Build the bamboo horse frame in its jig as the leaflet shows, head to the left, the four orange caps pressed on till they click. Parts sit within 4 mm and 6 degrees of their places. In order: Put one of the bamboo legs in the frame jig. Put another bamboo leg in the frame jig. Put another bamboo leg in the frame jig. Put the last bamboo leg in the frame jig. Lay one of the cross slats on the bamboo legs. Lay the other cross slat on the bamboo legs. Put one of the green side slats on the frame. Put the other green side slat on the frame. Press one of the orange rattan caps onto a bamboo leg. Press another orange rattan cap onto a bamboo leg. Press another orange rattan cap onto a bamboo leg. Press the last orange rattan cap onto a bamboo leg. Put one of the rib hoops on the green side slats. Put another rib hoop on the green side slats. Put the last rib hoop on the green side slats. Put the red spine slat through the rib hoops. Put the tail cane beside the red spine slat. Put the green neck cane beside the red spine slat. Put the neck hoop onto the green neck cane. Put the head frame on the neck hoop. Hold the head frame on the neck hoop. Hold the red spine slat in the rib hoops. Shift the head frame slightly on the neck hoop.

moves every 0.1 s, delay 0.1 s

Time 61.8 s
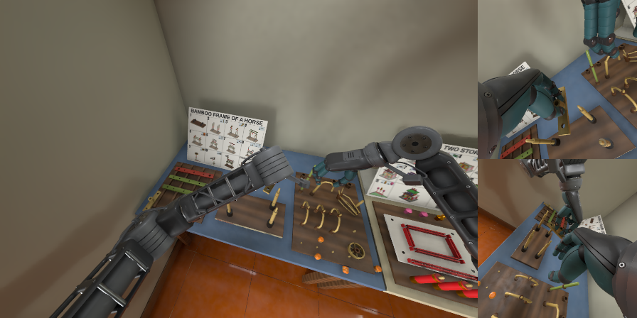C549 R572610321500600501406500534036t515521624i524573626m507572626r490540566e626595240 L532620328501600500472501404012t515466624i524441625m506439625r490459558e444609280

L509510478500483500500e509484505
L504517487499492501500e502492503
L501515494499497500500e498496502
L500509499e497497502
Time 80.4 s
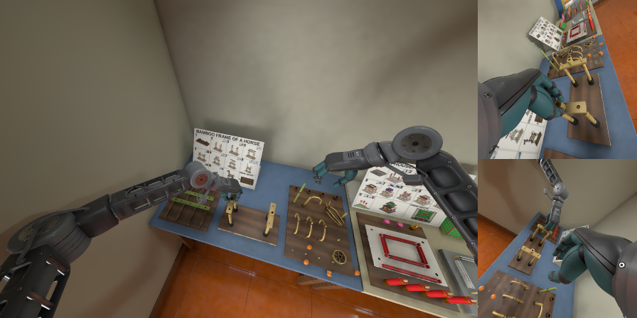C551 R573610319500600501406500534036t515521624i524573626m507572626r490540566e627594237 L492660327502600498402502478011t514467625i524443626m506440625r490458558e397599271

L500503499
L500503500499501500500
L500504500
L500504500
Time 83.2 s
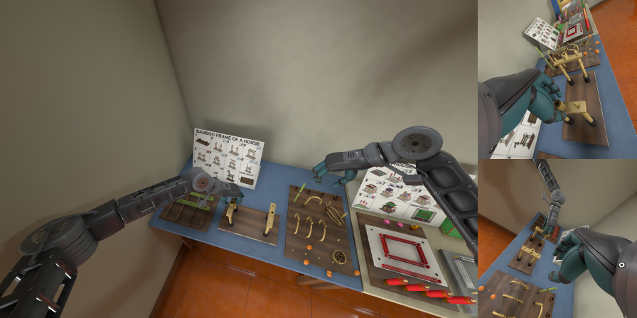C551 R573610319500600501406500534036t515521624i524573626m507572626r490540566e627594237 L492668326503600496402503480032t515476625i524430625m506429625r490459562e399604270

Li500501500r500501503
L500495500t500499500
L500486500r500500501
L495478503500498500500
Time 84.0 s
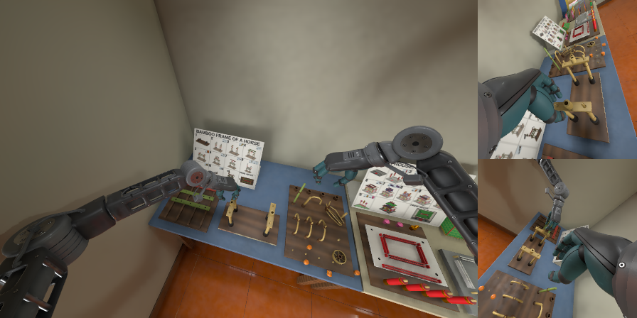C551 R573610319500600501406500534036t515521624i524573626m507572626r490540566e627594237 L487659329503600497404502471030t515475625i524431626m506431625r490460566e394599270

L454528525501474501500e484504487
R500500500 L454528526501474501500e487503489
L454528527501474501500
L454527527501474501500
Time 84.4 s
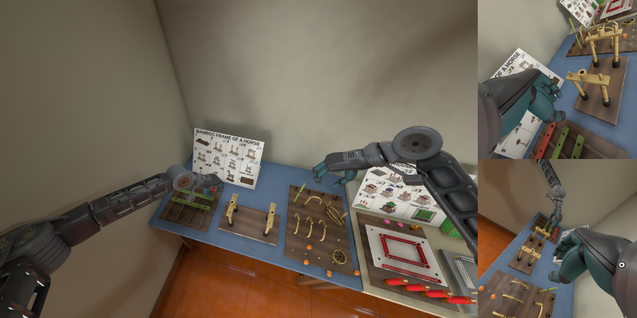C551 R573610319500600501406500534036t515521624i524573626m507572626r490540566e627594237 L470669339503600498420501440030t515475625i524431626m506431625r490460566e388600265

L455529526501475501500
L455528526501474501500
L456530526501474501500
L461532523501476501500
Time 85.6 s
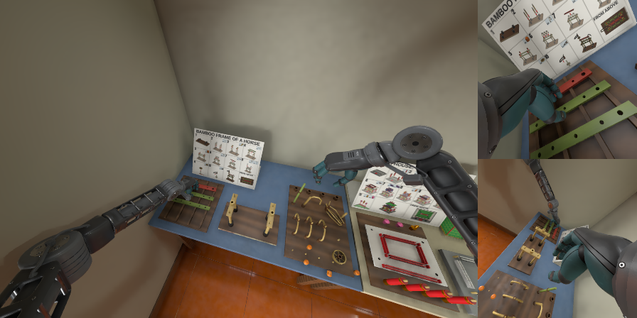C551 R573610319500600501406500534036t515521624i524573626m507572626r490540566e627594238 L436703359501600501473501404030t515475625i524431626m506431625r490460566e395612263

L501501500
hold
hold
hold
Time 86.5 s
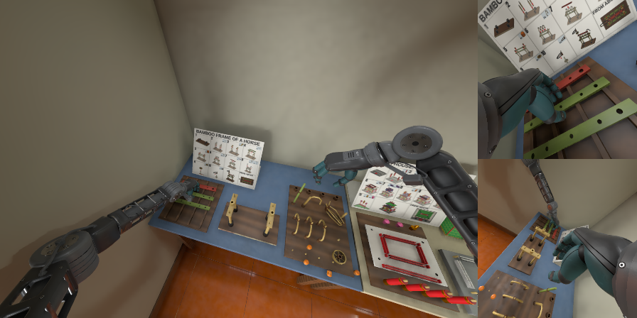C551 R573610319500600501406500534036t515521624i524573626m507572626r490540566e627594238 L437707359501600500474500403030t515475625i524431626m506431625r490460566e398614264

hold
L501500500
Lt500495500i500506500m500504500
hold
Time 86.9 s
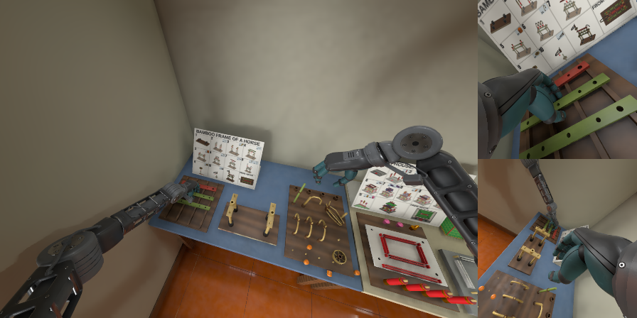C551 R573610319500600501406500534036t515521624i524573626m507572626r490540566e627594238 L437710359501600500474500403030t515475625i524431626m506431625r490460566e400615264

Lt500495500i500506500m500504500
Lt500495500i500506500m501504500
Lt500495500i500506500m501504500
Lt500500499i500501499m500504500
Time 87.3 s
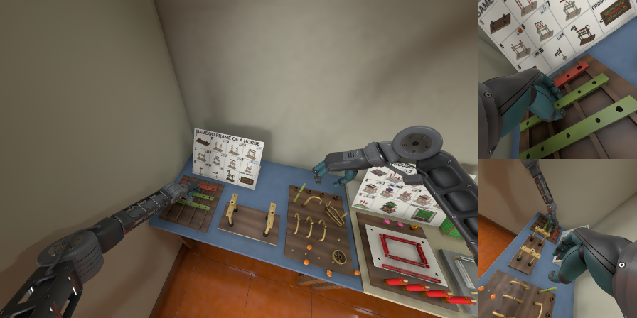C551 R573610319500600501406500534036t515521624i524573626m507572626r490540566e627594238 L437710359501600500474500403019t515470625i524437626m506436625r490460566e400615264

Lt500500499m500502500
Lt501493498i499505498r500500499
Lt501489498i499506499m500501499r500500497
Lt501490498
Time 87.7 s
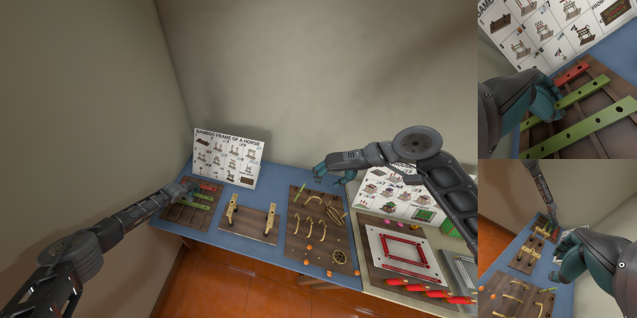C551 R573610319500600501406500534036t515521624i524573626m507572626r490540566e627594238 L437710359501600500474500403018t515471624i524438625m507438625r490460566e400615264

Lm500502499r500500497
Lr500500497
L500496500
L500487500r500500497
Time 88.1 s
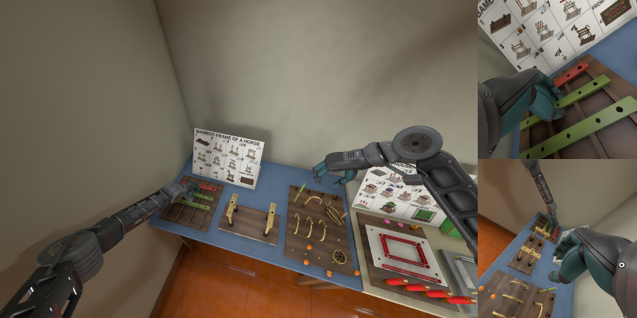C551 R573610319500600501406500534036t515521624i524573626m507572626r490540566e627594238 L437710359501600500474500403016t515469624i524439626m507437625r490460562e400615264

L502474500
L504461500
L512453500t501492498i499506498r500499499
L522449500e487480503
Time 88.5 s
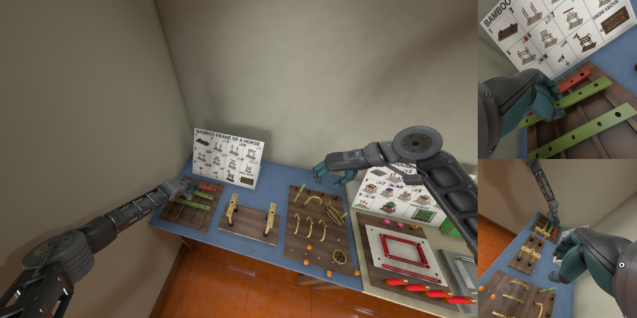C551 R573610319500600501406500534036t515521624i524573626m507572626r490540566e627594238 L438701359501600500474500403016t514469624i524439626m507437625r490460559e394612263

L533454498e496483508
L541460498
L549470496
L554475496
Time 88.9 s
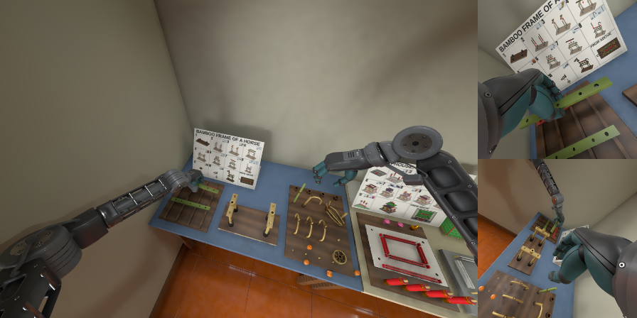C551 R573610319500600501406500534036t515521624i524573626m507572626r490540566e627594237 L449682358501600500474500403016t514469624i524439626m507437625r490459559e392605265

L555479494
L554480492e524499515
L553481487e522498513
L552481483e523499512
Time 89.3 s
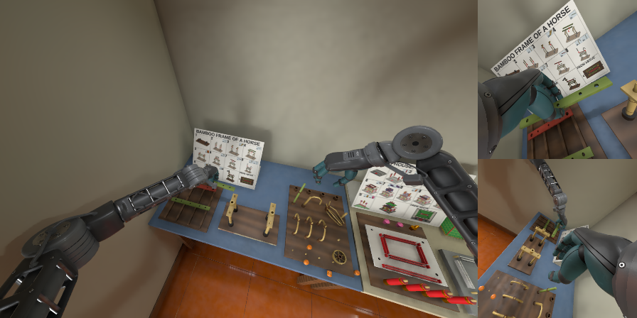C551 R573610319500600501406500534036t515521624i524573626m507572626r490540566e627594238 L471673356501600500474500403016t514469624i524439626m507437625r490459559e400605270

L551481479t503492499m499503499r500499499e522500510
L550481476e522500509
L548482472e522501508
L546482469e522501507
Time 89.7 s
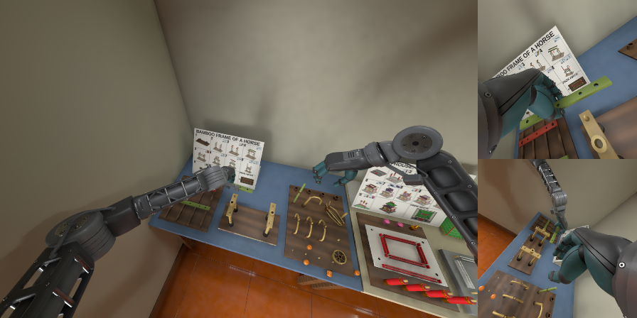C551 R573609319500600501406500534036t515521624i524573626m507572626r490540566e627594238 L494664347501600500474500403016t515470625i524439626m506438625r490458558e411605275

L545483468500499500500e523501507
L544486468e526501507
L536497473
L524511482t501492498
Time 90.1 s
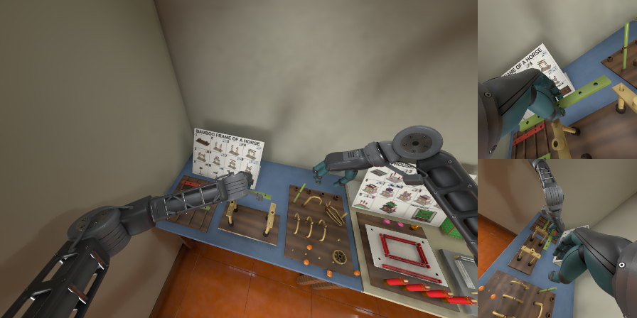C551 R573609319500600501406500534036t515521624i524573626m507572626r490540566e627594238 L510658336501600500475500403016t515470625i524439626m506438625r490458558e418605278

L511519491
L504515497
L500508500
L500504500
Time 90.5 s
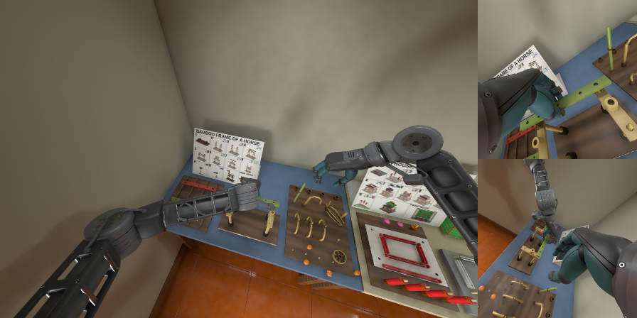C551 R573609319500600501406500534036t515521624i524573626m507572626r490540566e627594238 L516663331500600500475500403016t515470625i524439626m506438625r490458558e423609277

L500502500
hold
hold
hold
L500502501499499500500
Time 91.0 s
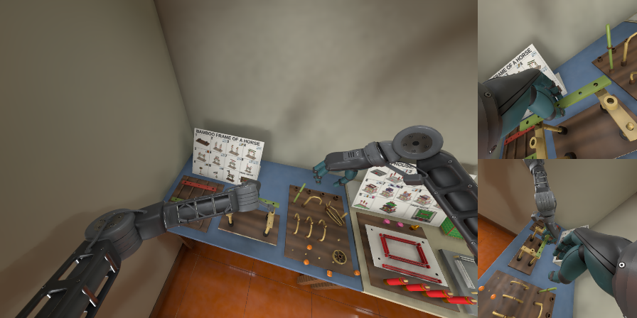C551 R573609319500600501406500534036t515521624i524573626m507572626r490540566e627594238 L516664331501600500475500403016t515470625i524439626m506438625r490458558e423609277

L501504501499498499500
L502505500
L501504500t500492497
L501504500499500500500
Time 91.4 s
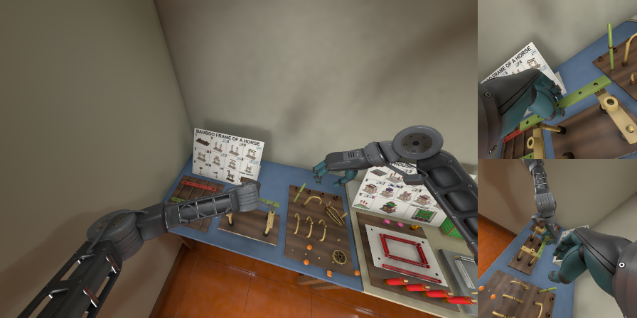C551 R573609319500600501406500534036t515521624i524573626m507572626r490540566e627594238 L517666331501600499477499403016t515470625i524439626m506438625r490458558e424610277

L500504500
L500504500
L500505500
L500506500
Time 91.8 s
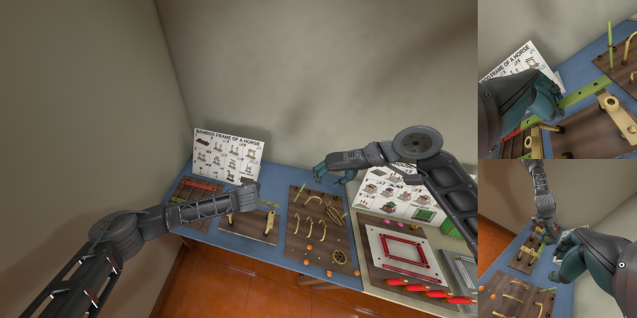C551 R573609319500600501406500534036t515521624i524573626m507572626r490540566e627594238 L517667331501600498477498403016t514470624i524440625m506438625r490458558e424610277

L500506500
L500505501
L500505501500499500500
L500506500
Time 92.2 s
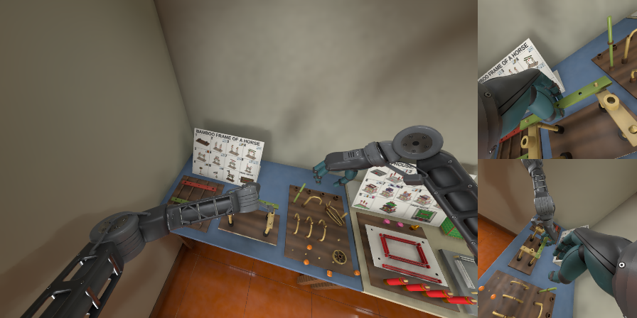C551 R573609319500600501406500534036t515521624i524573626m507572626r490540566e627594238 L517670331501600498477498403016t514470624i524440625m506438625r490458558e425611276

L500506500
L500504500
hold
hold
L500502499
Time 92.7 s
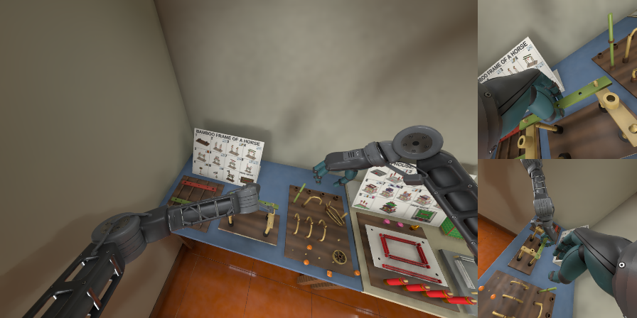C551 R573609319500600501406500534036t515521624i524573626m507572626r490540566e627594238 L517671331502600498478499403016t514470624i524440625m506438625r490458558e425612276

Lt501494499i499504499m500501499
Lt500498500i500501500m500501500
Lt500501500i500499500m500499500
L499501500t500503500i500497500m500497500
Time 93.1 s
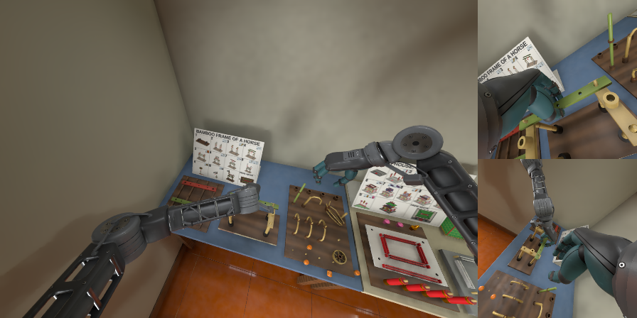C551 R573609319500600501406500534036t515521624i524573626m507572626r490540566e627594238 L517671331502600498478499403017t514471625i524439626m506438625r490458558e425612276

Lt500505500i500495500m500494500
Lt501506500i500491500m500494500r500501504
Lt501503500i500494500r500501505
Lr500502506
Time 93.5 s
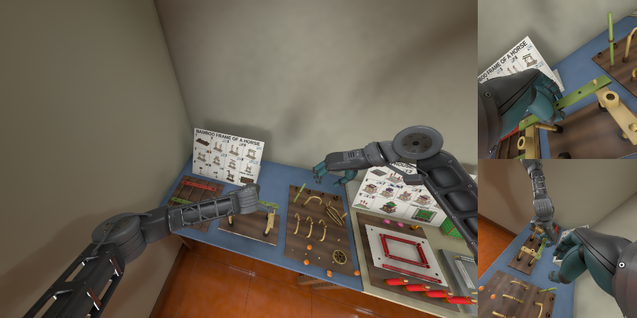C551 R573609319500600501406500534036t515521624i524573626m507572626r490540566e627594238 L517672331501600498478498403029t514476625i524432626m506432625r490459560e425612276

L500499500r500501505
L500491500
L500481500e497490505
L497467502e493484507
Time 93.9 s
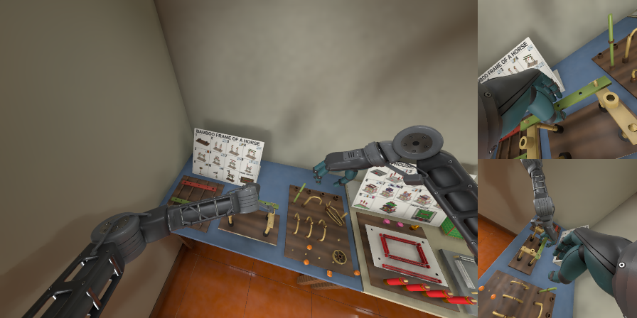C551 R573609319500600501406500534036t515521624i524573626m507572626r490540566e627594238 L517669331502600498478498403030t515476625i524431626m506431625r490460566e425612276

L491458505e489481507
L478462511e480482504
L464475518
L454497522
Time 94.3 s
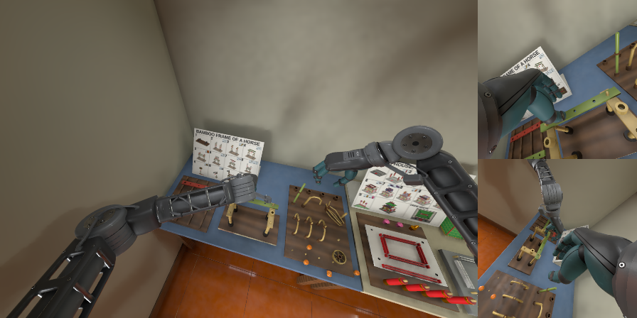C551 R573609319500600501406500534036t515521624i524573626m507572626r490540566e627594237 L511655334501600498478499403030t515476625i524431626m506431625r490460566e420605278

L452515523500501500500
L452528521
L452530519e472503487
L451530515501500500500e473502487
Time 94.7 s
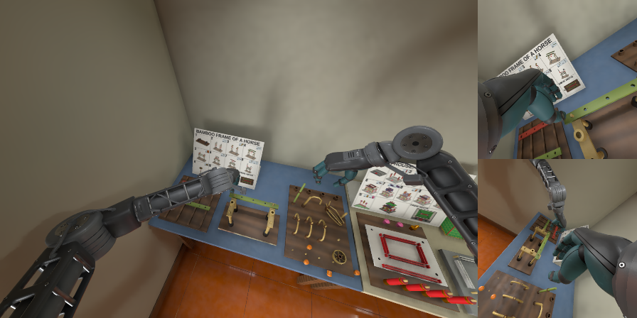C551 R573610319500600501406500534036t515521624i524573626m507572626r490540566e627594238 L492661343501600498477498403030t515476625i524431626m506431625r490460566e408605274

L450530512
L450531508501501501500
L450531505
L450530501
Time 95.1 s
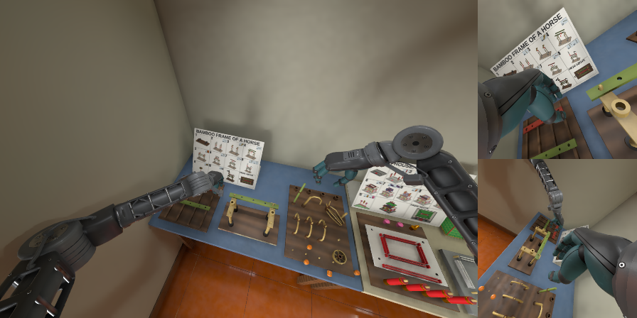C551 R573609319500600501406500534036t515521624i524573626m507572626r490540566e627594238 L469675347500600499476499403030t515476625i524431626m506431625r490460566e395607266

L449530497
L449530495500501500500e476498482
L450530494
L453531494
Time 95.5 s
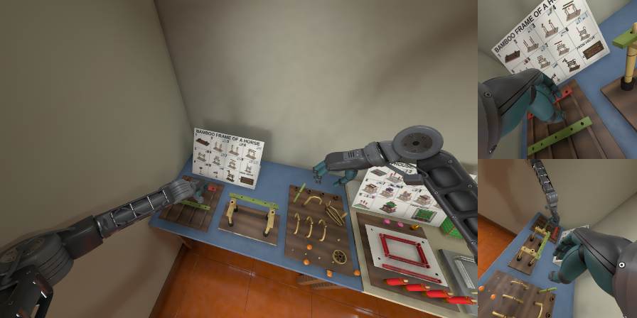C551 R573609319500600501406500534036t515521624i524573626m507572626r490540566e627594238 L449687346500600499475500403030t515476625i524431626m506431625r490460566e385607259

L458533493
L470533495
L483529498
L495521500
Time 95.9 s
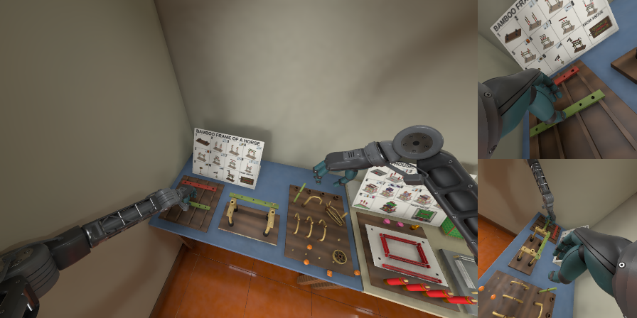C549 R573608321500600501406500535036t515521624i524573626m507572626r490540566e626593239 L437697346501600499474499403030t515476625i524431626m506431625r490460566e382607258

L499513500
L500505500
L500502500
L501501500
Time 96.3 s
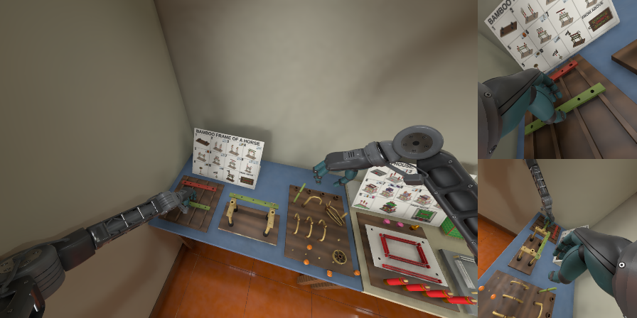C551 R573609319500600501406500534036t515521624i524573626m507572626r490540566e627594238 L436703344501600499475499403030t515476625i524431626m506431625r490460566e384611255

hold
hold
hold
L500507499500501500500
L500514499
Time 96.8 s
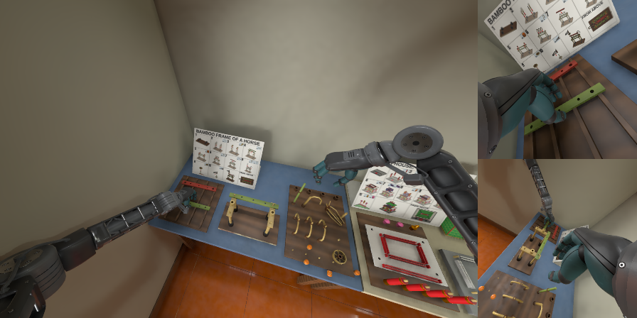C551 R573609319500600501406500534036t515521624i524573626m507572626r490540566e627594238 L436703344501600499475500403030t515476625i524431626m506431625r490460566e384611255

L500517499
L500514500501500500500
L499508500
hold
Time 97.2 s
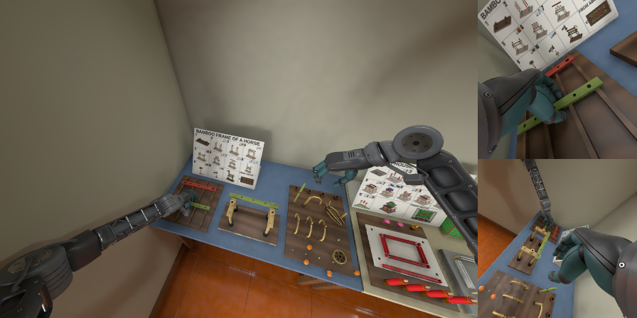C551 R573609319500600501406500534036t515521624i524573626m507572626r490540566e627594238 L436710343501600500474500403030t515476625i524431626m506431625r490460566e387614255

hold
Lt500494500i500506500m500504500
hold
Lt500494500i500506500m500504500
Lt500495500i500506500m500504500
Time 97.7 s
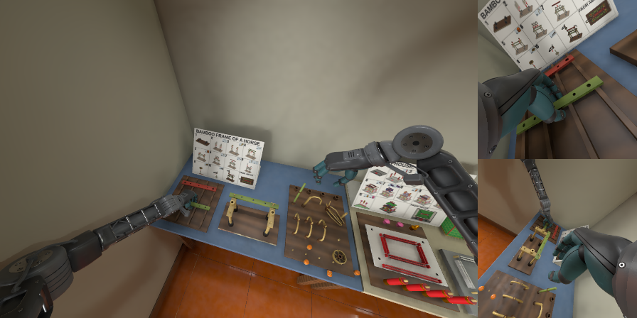C551 R573609319500600501406500534036t515521624i524573626m507572626r490540566e627594238 L436710343501600500474500403021t515471625i524436626m506434625r490460566e387614255

Lt500496500i500506500m500504500
Lt500500499i500501499m500504500
L500501500t500500499m500505500
Lt501494499i499504499m500501500
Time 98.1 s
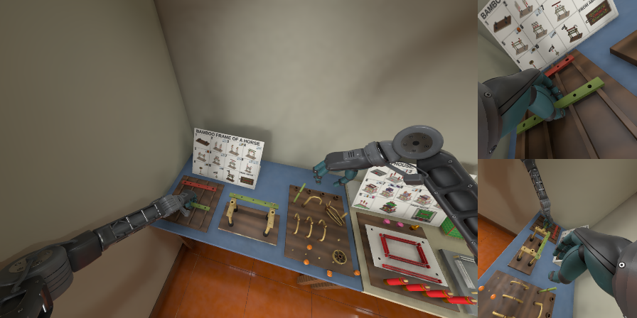C551 R573609319500600501406500534036t515521624i524573626m507572626r490540566e627594238 L436709343501600500474500403018t515470625i524438626m506437625r490460566e387614255

Lt501489498i499506499m500501499r500500497
L500500500
hold
Lt501492498m500503499r500500497
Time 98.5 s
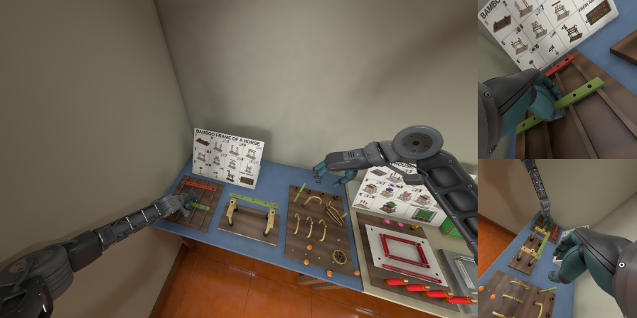C551 R573609319500600501406500534036t515521624i524573626m507572626r490540566e627594238 L436710343501600500474500403016t515469625i524439626m506437625r490460563e387614255

L500495500
L501486499e494490501
L504475495r500499498
L511465486
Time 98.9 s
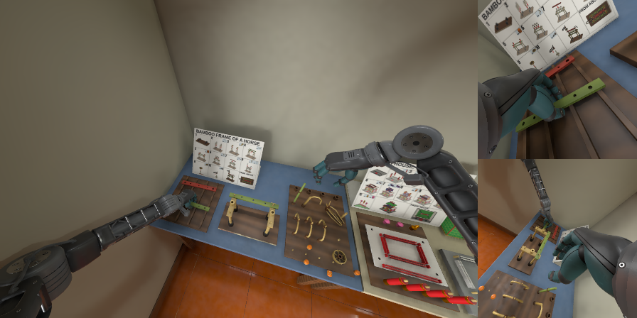C549 R573608321500600501406500535036t515521624i524573626m507572626r490540566e626592239 L436706346501600500474500404016t515469625i524439626m506438625r490460561e385612258

L519463474
L527466464i499506499r500499498
L531471459
L533473458
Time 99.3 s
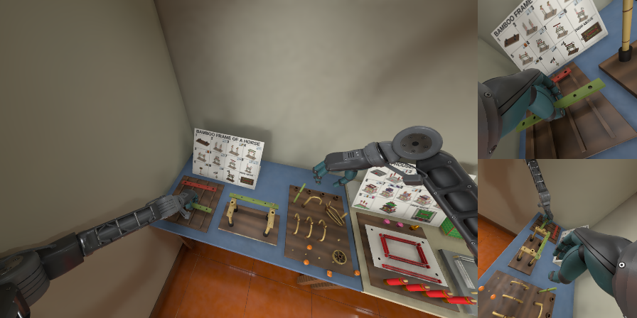C551 R573610319500600501406500534036t515521624i524573626m507572626r490540566e627594237 L443694334500600500474501403016t515469625i524439626m506438625r490459559e379608250

L534473459
L537472461e498498500
L540471466e504500506
L543471472e511504512
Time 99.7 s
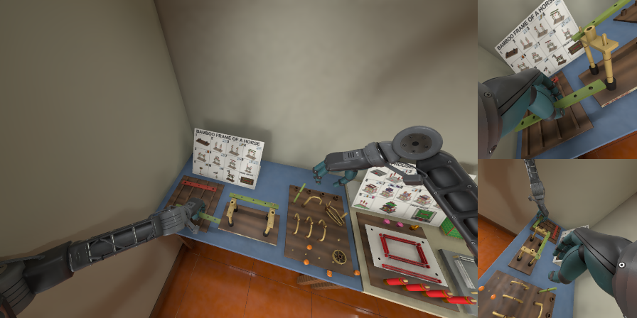C551 R573610319500600501406500534036t515521624i524573626m507572626r490540566e627594238 L457683317501600501474501403016t515470625i524439626m506438625r490458558e376607247

L547470478
L550471484
L552470491
L553471498
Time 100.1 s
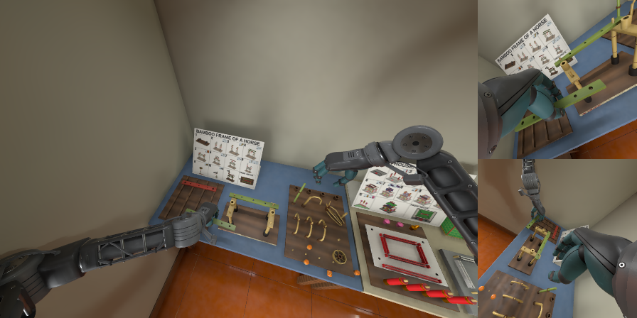C551 R573609319500600501406500534036t515521624i524573626m507572626r490540566e627594238 L475670308500600500474501403016t515470625i524439626m506438625r490458558e382610253

L554471502e545506531
L554472505e548502531
L554478507e550501528
L553488507
